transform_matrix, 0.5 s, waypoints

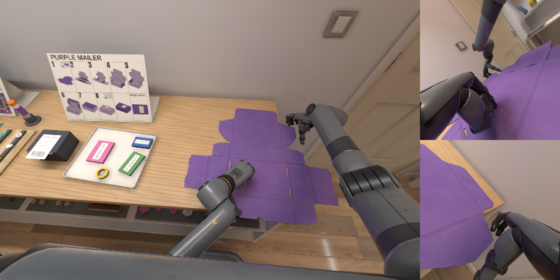R 706 -360 805, 0 0 -100, 94 33 0, 95, tips 19 -28 115, 27 81 105, 6 85 111, -16 79 106. L 435 -119 836, 36 -32 -88, -67 57 -48, 0, tips 23 -44 80, 23 -42 121, 6 -44 75, -13 -40 67. Base. Camera 123 5 1483, 59 5 -81, 8 -100 0
right matrix: -0.329 0.944 0.000 0.706 0.944 0.329 0.002 -0.360 0.002 0.000 -1.000 0.805; gripper: 0.095; thumb: 0.019 -0.028 0.115; index: 0.027 0.081 0.105; middle: 0.006 0.085 0.111; ring: -0.016 0.079 0.106
left matrix: -0.653 -0.665 0.362 0.435 -0.757 0.570 -0.319 -0.119 0.006 -0.482 -0.876 0.836; gripper: 0.000; thumb: 0.023 -0.044 0.080; index: 0.023 -0.042 0.121; middle: 0.006 -0.044 0.075; ring: -0.013 -0.040 0.067
base: 0.000 0.000 0.000

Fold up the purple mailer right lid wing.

right matrix: -0.327 0.945 -0.002 0.681 0.945 0.327 0.001 -0.348 0.001 -0.002 -1.000 0.795; thumb: 0.019 -0.030 0.113; index: 0.027 0.082 0.105; ring: -0.016 0.079 0.105
left matrix: -0.653 -0.668 0.355 0.434 -0.757 0.575 -0.310 -0.117 0.003 -0.472 -0.882 0.830; index: 0.022 -0.033 0.116
